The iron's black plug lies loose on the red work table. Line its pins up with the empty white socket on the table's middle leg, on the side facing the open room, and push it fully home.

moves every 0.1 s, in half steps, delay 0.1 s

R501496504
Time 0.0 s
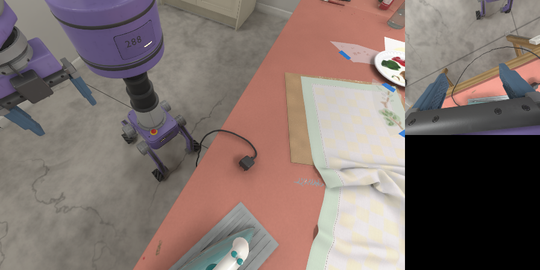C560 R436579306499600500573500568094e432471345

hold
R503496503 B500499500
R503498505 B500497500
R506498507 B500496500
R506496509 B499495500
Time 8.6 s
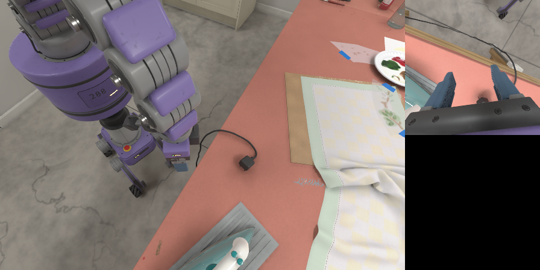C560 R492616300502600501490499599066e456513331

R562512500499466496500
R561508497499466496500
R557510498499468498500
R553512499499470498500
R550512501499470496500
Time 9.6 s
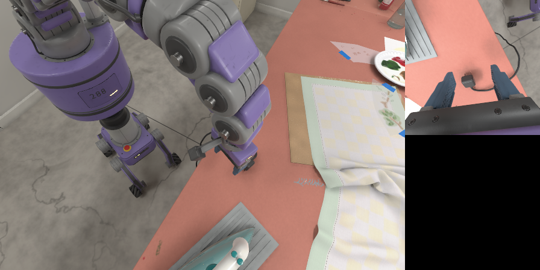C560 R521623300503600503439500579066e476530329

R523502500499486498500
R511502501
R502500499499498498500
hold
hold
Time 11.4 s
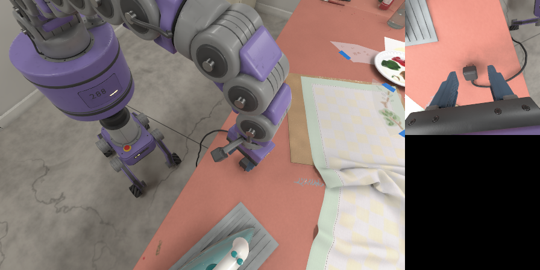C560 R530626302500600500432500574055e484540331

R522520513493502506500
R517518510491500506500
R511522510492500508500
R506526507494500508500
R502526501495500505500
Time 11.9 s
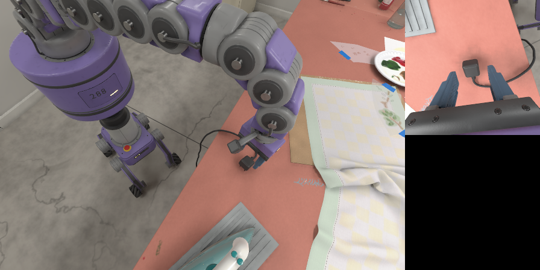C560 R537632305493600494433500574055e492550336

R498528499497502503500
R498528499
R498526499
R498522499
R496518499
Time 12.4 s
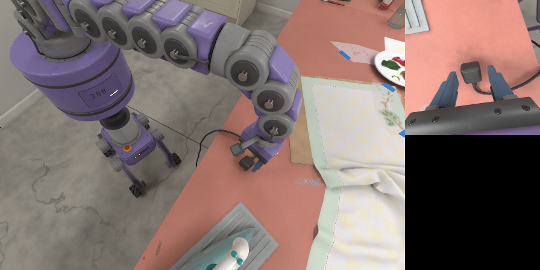C560 R537641305490599491434500575055e494559337

R496508499
hold
hold
R498498499500500500487
R499498496500500500460
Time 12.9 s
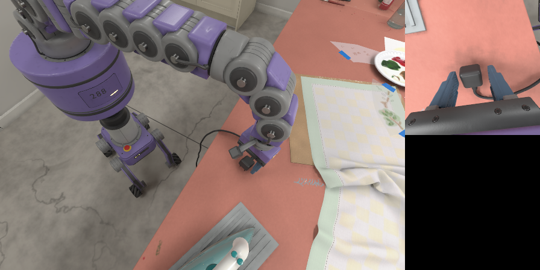C560 R537643305490599491434500575055e494560337

R499498498500500500460
R498498501500500500460
R496498501500498500464
hold
R496498501500500500500
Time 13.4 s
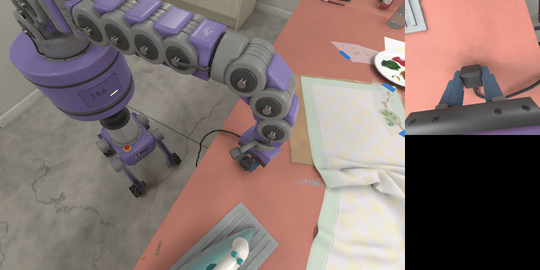C560 R537643305490599491433500574035e495561337

hold
hold
R496488501
R496478501
R494470502
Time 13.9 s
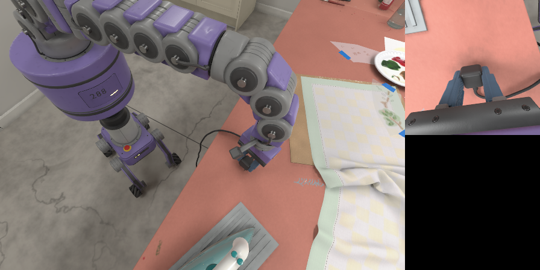C560 R537642305490599491433500574035e494560337

R493470504
R493470506500498500500
R494472510500494500500
R493470514498486501500
R494468516496480499500
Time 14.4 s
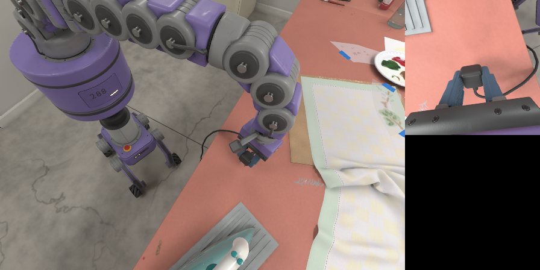C560 R536635306490599490431500572035e493553338

R491468521496476499500
R488474524496474501500
R486476526496472501500
R482478534494472502500
R480480540494470502500
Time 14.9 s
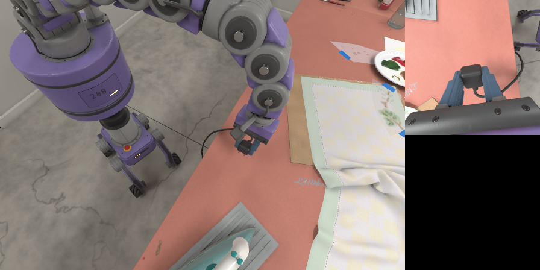C560 R534629313493598484415503553035e491540345

R477480547496470501500
R476482552496470501500
R473486557494468502500
R472490561494468502500
R471494565494468502500
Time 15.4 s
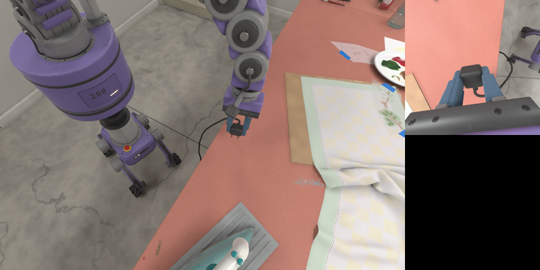C560 R528626326499597477404506526035e486528360

R474496567494468502500
R472500569494468502500
R472504569494468502500
R473508571496470501500
R475510571496470501500
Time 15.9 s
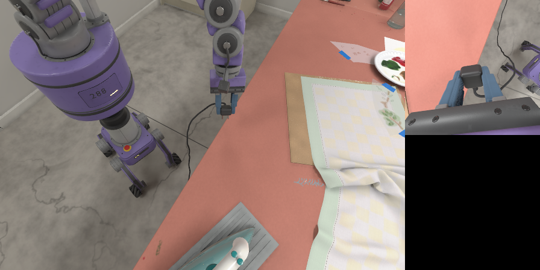C560 R521627345507596472400506496035e482521379

R474510569494470502500
R475514564494470502500
R478518559496470501500
R481522555496472501500
R486524549496474501500
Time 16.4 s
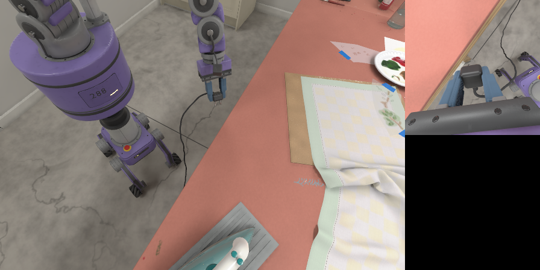C560 R515632362515594470405505468035e478521396

R485528545496474501500
R488530540496476501500
R490528534496478501500
R492528527496480501500
R495526520498480499500
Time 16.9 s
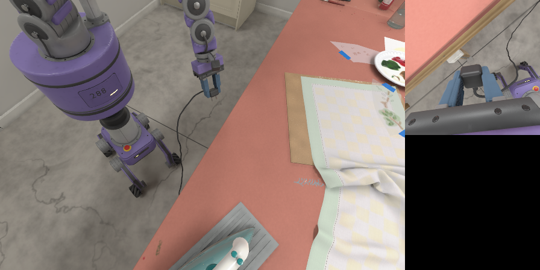C560 R513640373521593470415502447035e478527406

R494526516498482501500
R495524514498486501500
R498520509498488499500
R497510505
hold
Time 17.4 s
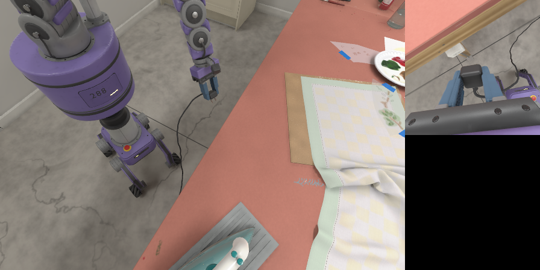C560 R512648377525593471423500436035e479534411

hold
R498496501500498500500
hold
R498496501500500500500
hold
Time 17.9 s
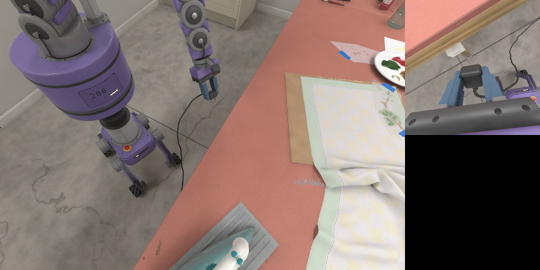C560 R512648377525593472424501435035e479534411

hold
hold
hold
R498502499
R498514499e502520501
R496528501e501534502
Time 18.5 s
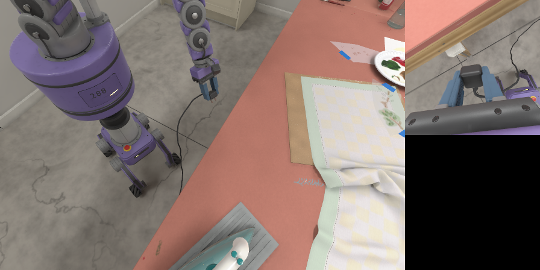C560 R512649377525593472424501435035e479535411

R496542501e501546504
R498550501e505556503
R498548501e505552503
R498538501e502544501
R496534501e501540502
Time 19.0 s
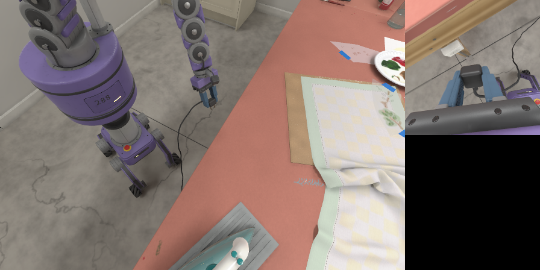C560 R512661377525593472424501435035e480547411

R498536501e501542502
R498536501e501542502
R498530499e500536500
R496516499e498522501
R498502501e500508500
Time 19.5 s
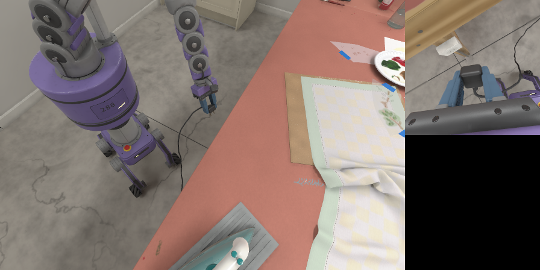C560 R512671377525593472424501435035e479557411

hold
hold
hold
hold
hold
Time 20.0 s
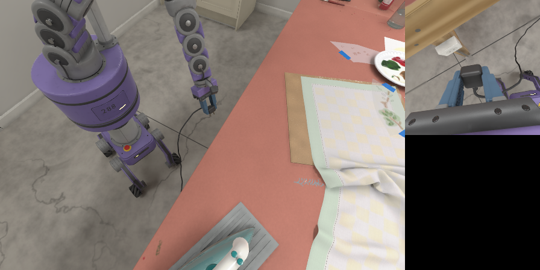C560 R512672377525593472424501435035e479558411

hold
hold
R499504502497498497500
R502512506494496493500
R504520509491496490500
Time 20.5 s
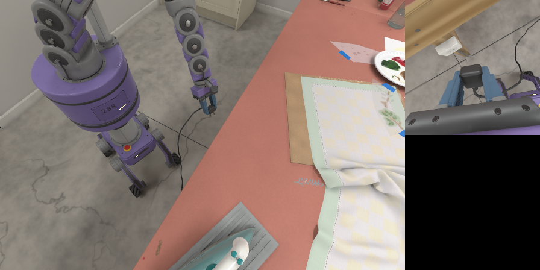C560 R512672377526592471424501435035e479559412

R503524510489496488500
R505530511488494487500
R507534511488492485500
R504538509485492483500
R505540511485492483500
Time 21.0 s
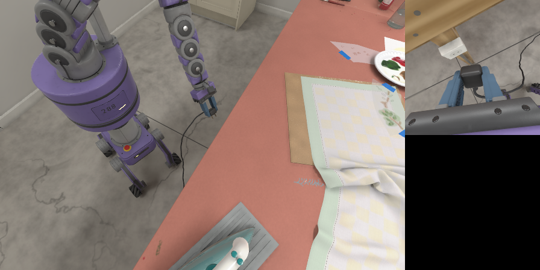C560 R514681379537586464428502431035e475574427

R503538510488494485500e454590547
R503532510490494486500e476564527
R503528510491494488500e493548514
R504534509488492487500e499550511
R507542511487492483500e514558505
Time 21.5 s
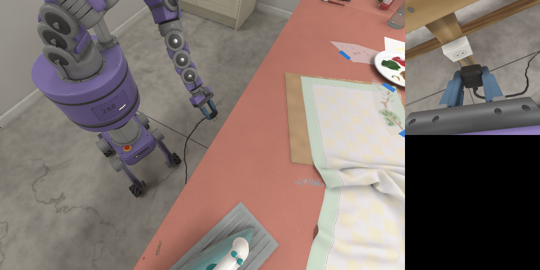C560 R516691382551575458433504426035e467594438

R506548509485492481500e534566495
R508546506482490480500e541570489
R507546502482490480500
R505548503484490479500
R507542502484490479500
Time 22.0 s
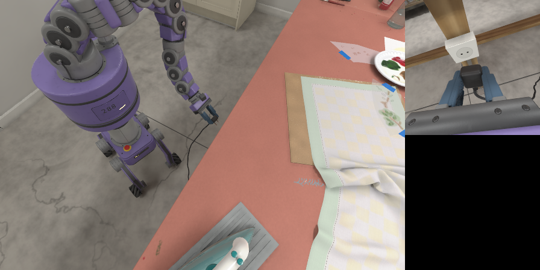C560 R519705384565559453440503420035e474612436

R509534502487490481500
R506530500487492483500
R504528501487492483500
R507522502490492484500
R506516500490492486500
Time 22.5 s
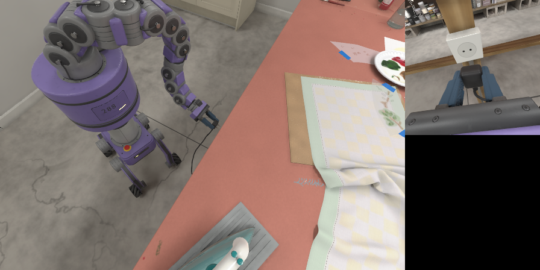C560 R521715385577541451446501416035e476632430

R508510500491492488500
R504510499493494489500
R503502497496496491500
R502498499e506514498
hold
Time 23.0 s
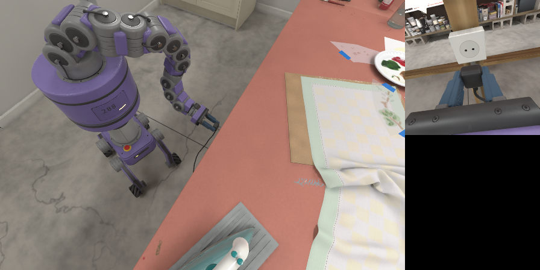C560 R523719384583529452450500413035e476643424

hold
hold
hold
hold
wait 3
R504496499
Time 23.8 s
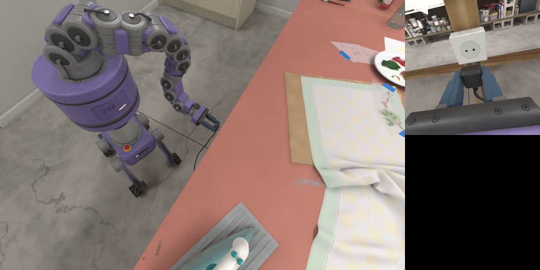C560 R523719384583529453451500413035e476643425

R509496496
R514496492
R516496490e516502490
R517494487e518500491
R520494489
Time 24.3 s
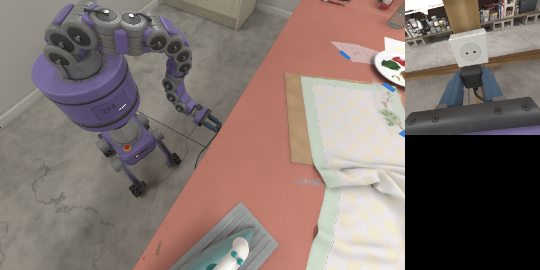C560 R527719383583529453451500413035e479643422

R520496489
R518498489
R516496490
R513496488
R512496491
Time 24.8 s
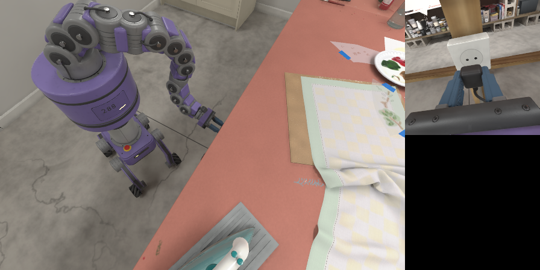C560 R532719380583529453450500413035e482643418

R511496493
hold
hold
hold
hold
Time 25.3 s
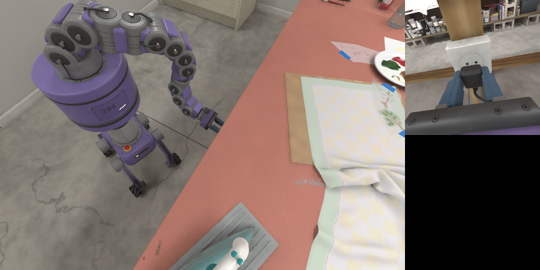C560 R535719378583529453451500413035e483642416

hold
hold
hold
hold
hold
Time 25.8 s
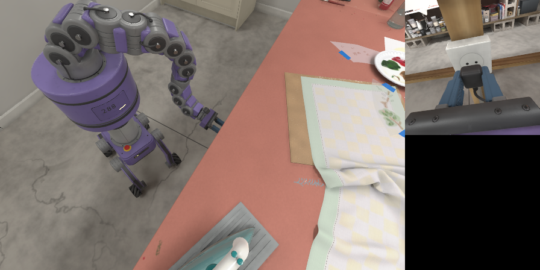C560 R535719378583529453451500413035e484642416

hold
hold
hold
hold
hold
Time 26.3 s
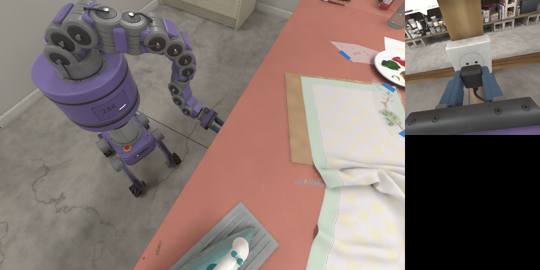C560 R535719378583529453451500413035e483642416

R502496499499498502500
R503496497
R503496495
R503498497
R504496499e505506505
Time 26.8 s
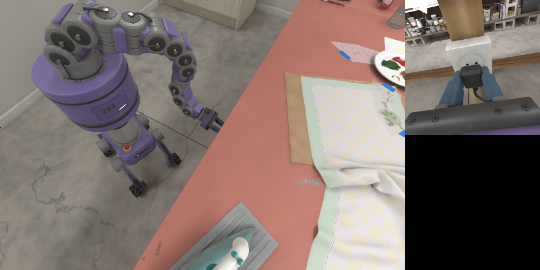C560 R535719378583530453451499413035e484642414

R504496499e508500506
R501496498
R501496498
R501494498
R503496497
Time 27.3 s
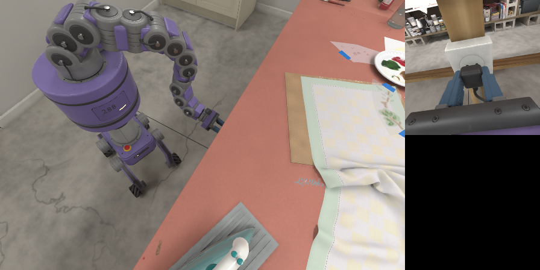C560 R537719377583530453451499413035e485642415

R503496497
R504496499
R504496499
R506496498
R507496496e505504505
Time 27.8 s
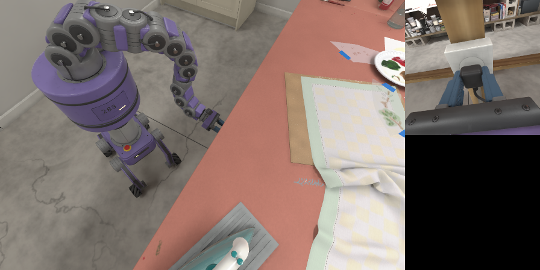C560 R538719377583530453451499413035e486642414

R507496496e505502505
R508496498
R509496496
R509496496
R509496496
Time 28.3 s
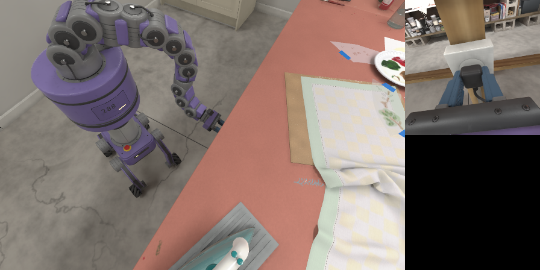C560 R539719376583530453451499413035e486642414

R509496496
R498496501
hold
hold
hold
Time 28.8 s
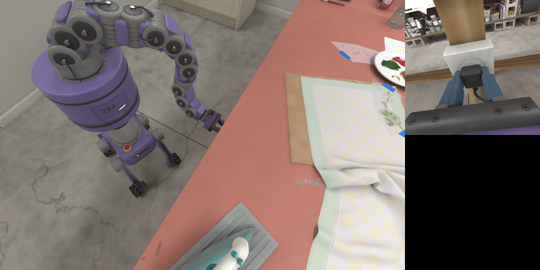C560 R539719376583529453451499413035e486642414

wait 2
R499496502
R501496502
R502496499
R502498499
R503498497
hold
R505498497
R507498496
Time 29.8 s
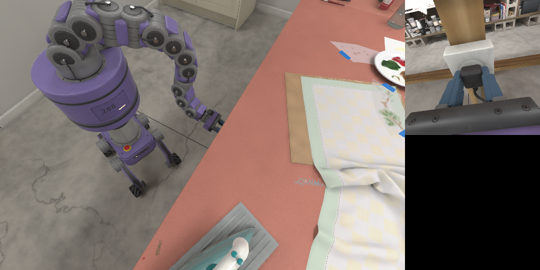C560 R539719376583529453451499413035e486642414

R509498496
R511498495
R511498495
R513498493e503504497
hold
R513498493
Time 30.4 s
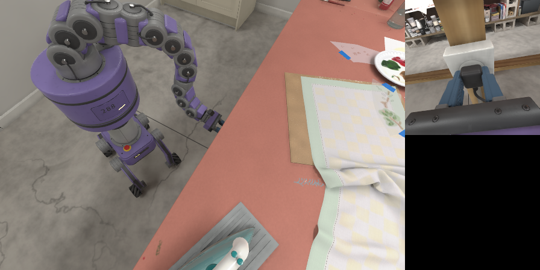C560 R540719375583529453451499413035e486642414

hold
R514500490
R514500492
R513500493
R513500493
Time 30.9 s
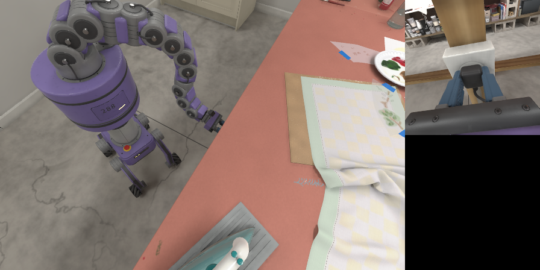C560 R541719375583529453451499413035e487643414

hold
R514500492e501504498
R516500492
R516500492
R518500489
hold
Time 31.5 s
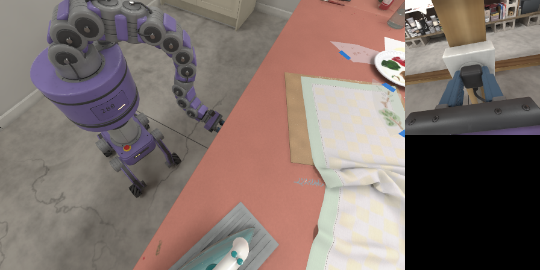C560 R541719375583529453451499413035e486643415

R520500489
R500498500500500500500
hold
hold
hold
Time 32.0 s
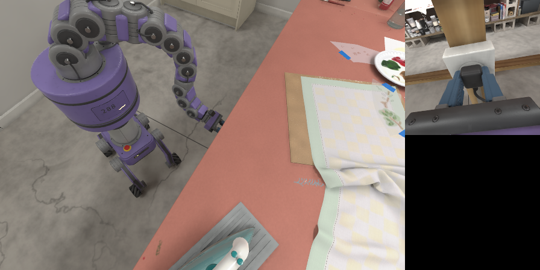C560 R541719375583529453451499413035e486643415

hold
hold
R500498500
R498498501
R496498501
hold
R494500502
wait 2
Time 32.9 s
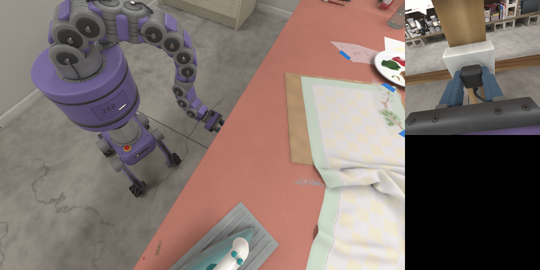C560 R541719375583529453451499413035e486643415

hold
hold
hold
hold
R498496501500500500500
hold
hold
hold
R498496501500500500523
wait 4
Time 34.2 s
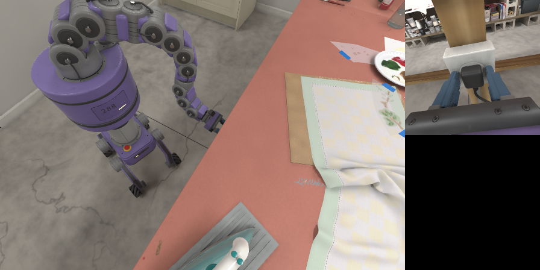C560 R541719375583529453451500413053e486642415

hold
R494496502500500500536
R486496508
R477494514
R473490517
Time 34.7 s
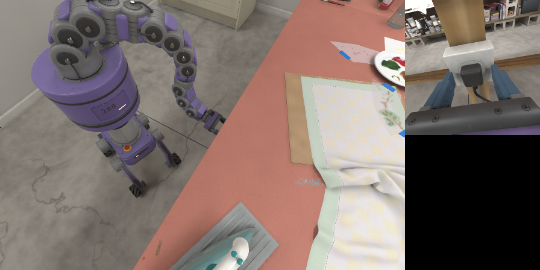C560 R539719376583530453451499413072e486642416

R470488518
R464488522
R462488522
R462488520
R461490518
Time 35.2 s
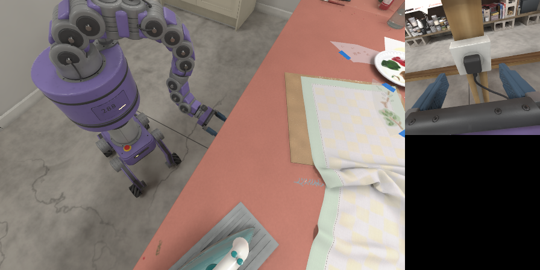C560 R531716381583530453451499413094e483641423

R463492516
R466492513
R472492513
R480492511
hold
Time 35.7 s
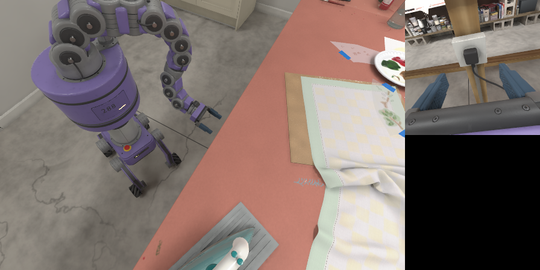C560 R522715385583530453451499413094e478640430

hold
hold
hold
hold
hold
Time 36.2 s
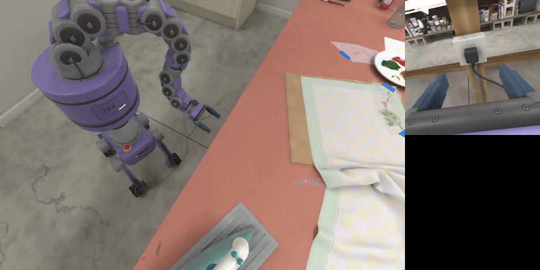C560 R521715386583530453451499413094e478641431

hold
hold
hold
hold
hold
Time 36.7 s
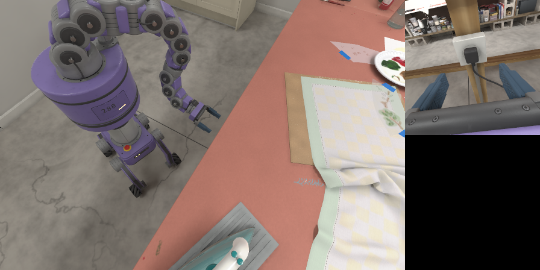C560 R521715386583530453451499413094e478641431

done
